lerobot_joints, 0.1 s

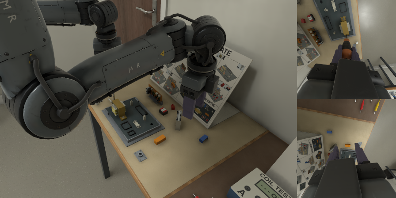R joints -2 8 -12 100 48 -100 36, 399 -270 233, 0 0 -100, -94 -33 0, 52. L joints -10 0 -17 101 -53 -94 -47, 312 83 201, 0 0 -100, -90 43 0, 28. Torso joints 782. Base. Camera 47 -577 630, 43 65 -63, 84 -55 0
{"right_j1.pos": -2.2, "right_j2.pos": 7.7, "right_j3.pos": -11.6, "right_j4.pos": 100.3, "right_j5.pos": 47.5, "right_j6.pos": -99.8, "right_j7.pos": 35.7, "right_grip.pos": 55, "left_j1.pos": -9.8, "left_j2.pos": -0.2, "left_j3.pos": -16.5, "left_j4.pos": 101.4, "left_j5.pos": -52.5, "left_j6.pos": -93.8, "left_j7.pos": -46.6, "left_grip.pos": 30, "t1.pos": 782.4, "forward.pos": 0.0, "left.pos": 0.0, "turn_left.pos": 0.0}

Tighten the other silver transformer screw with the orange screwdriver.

{"right_j1.pos": -2.2, "right_j2.pos": 7.7, "right_j3.pos": -11.6, "right_j4.pos": 100.3, "right_j5.pos": 47.5, "right_j6.pos": -99.8, "right_j7.pos": 35.7, "right_grip.pos": 55, "left_j1.pos": -10.5, "left_j2.pos": -0.8, "left_j3.pos": -16.1, "left_j4.pos": 102.6, "left_j5.pos": -50.8, "left_j6.pos": -94.7, "left_j7.pos": -44.5, "left_grip.pos": 0, "t1.pos": 782.4, "forward.pos": 0.0, "left.pos": 0.1, "turn_left.pos": 0.0}
